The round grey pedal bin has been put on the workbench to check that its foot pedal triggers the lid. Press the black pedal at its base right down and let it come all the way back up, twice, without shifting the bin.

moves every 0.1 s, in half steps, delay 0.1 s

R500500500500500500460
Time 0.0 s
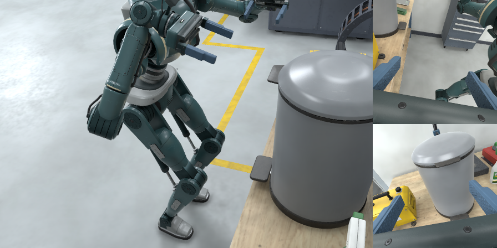C539 R514604451588530463460505409110e432648442 L553637561451537421415500553110e554667653

R504510493503502503460
R510524482510504509460
R517546472516506515460
R520568469519508519460
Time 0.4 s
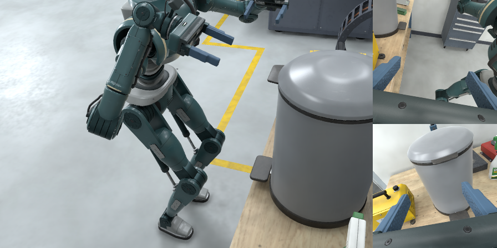C539 R516608448586536463457508410083e432648442 L553637561451537421415500553110e554667653

R525586468521510519460
R526594468521512519460
R528598469521512521460
R528600471523510522460
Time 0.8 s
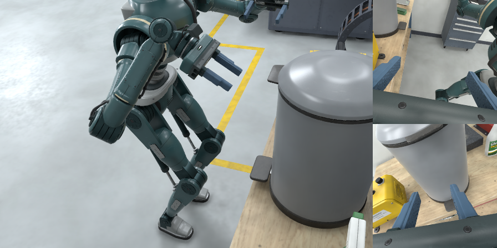C539 R521626442577553463449515415047e432652443 L553637561451537421415500553110e554667653

R527600473523510522460
R529600475521510519467
R530598478521510519500
R530598478523510522500
